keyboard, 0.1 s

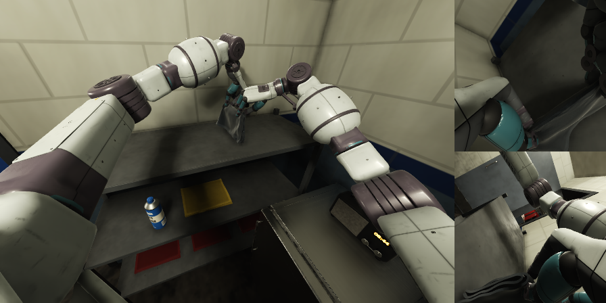R 58 222 651, -45 77 45, -89 -35 -29, 0, tips 20 44 154, 25 67 156, 9 56 78. L 12 223 790, -48 87 16, -82 -37 -44, 0, tips 21 -44 154, 25 -65 155, 9 -56 79. Head 25 33. Camera 1563, 0 54 84, 100 0 0

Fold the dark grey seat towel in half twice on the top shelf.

R> d16 f11 w6 j1 L> d15 f10 w5
